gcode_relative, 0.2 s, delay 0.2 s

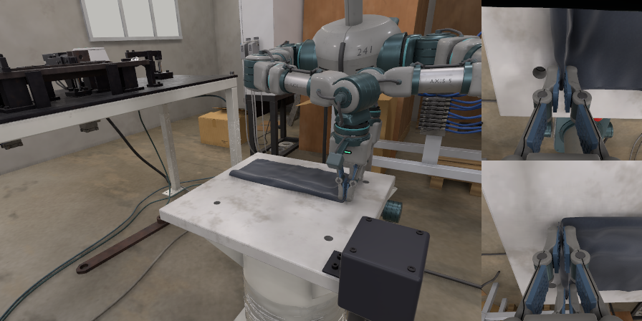R 544 140 677, -8 -3 -100, 4 -100 3, 3. L 435 132 678, 9 -3 -100, 3 -100 4, 4. Base. Camera 1124 296 987, -74 -56 -36, -58 81 -7

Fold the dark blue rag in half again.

T1 G91 G1 X0.5 Y-3.8 Z15.0 A0.0 B0.0 C0.0 S0.0
T2 G91 G1 X0.7 Y-3.7 Z14.2 A0.0 B0.0 C0.0 S0.0
